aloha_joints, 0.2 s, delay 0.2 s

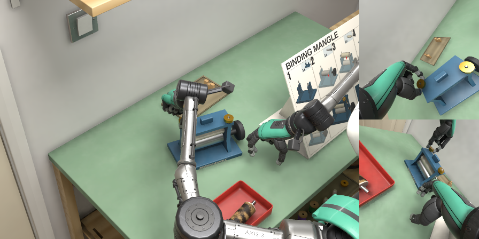R joints 129 32 -104 130 -113 71 -93, 434 18 883, 0 1 -100, 96 29 0, 59, tips 15 10 124, 24 84 126, 6 84 125, -10 40 66, -21 39 60. L joints 111 45 -81 91 81 -68 22, 639 140 954, 0 0 -100, -90 43 0, 5, tips 4 -32 124, 27 -61 126, 7 -44 70, -10 -40 63, -22 -40 57. Torso joints 140. Base. Camera -108 850 1967, 52 -49 -70, -68 -74 1
[1.945, 0.794, -1.414, 1.589, 1.419, -1.194, 0.379, 0.06, 0.004, -0.032, 0.124, 0.027, -0.061, 0.126, 0.007, -0.044, 0.070, -0.010, -0.040, 0.063, -0.022, -0.040, 0.057, 2.257, 0.557, -1.810, 2.262, -1.969, 1.243, -1.617, 0.62, 0.015, 0.010, 0.124, 0.024, 0.084, 0.126, 0.006, 0.084, 0.125, -0.010, 0.040, 0.066, -0.021, 0.039, 0.060, 0.140, 0.000, 0.000, 0.000]

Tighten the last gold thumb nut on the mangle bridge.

[1.945, 0.793, -1.414, 1.588, 1.419, -1.194, 0.377, 0.06, -0.002, -0.031, 0.124, 0.032, -0.062, 0.126, 0.007, -0.044, 0.070, -0.010, -0.040, 0.062, -0.021, -0.040, 0.057, 2.257, 0.557, -1.810, 2.262, -1.969, 1.243, -1.617, 0.62, 0.015, 0.010, 0.124, 0.024, 0.083, 0.126, 0.006, 0.083, 0.125, -0.010, 0.040, 0.066, -0.021, 0.039, 0.060, 0.140, 0.000, 0.000, 0.000]
